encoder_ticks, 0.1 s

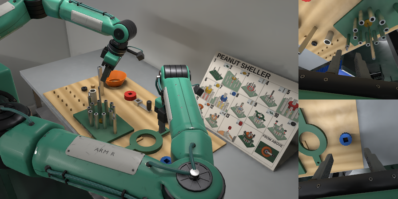R joints 89 73 -85 118 -88 94 -125, 483 -382 150, 0 0 -100, -17 -98 0, 70. L joints 108 4 -106 81 115 -103 13, 544 -8 202, -19 36 -91, -87 -50 -2, 30. Torso joints 626. Camera -71 -777 723, 63 55 -54, 66 -75 1
3065,2881,1077,3393,1044,3113,627,70,3282,2098,841,2974,3356,879,2193,30,626

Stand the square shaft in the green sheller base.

3065,2881,1077,3393,1044,3113,627,70,3286,2145,842,2992,3352,907,2248,30,626
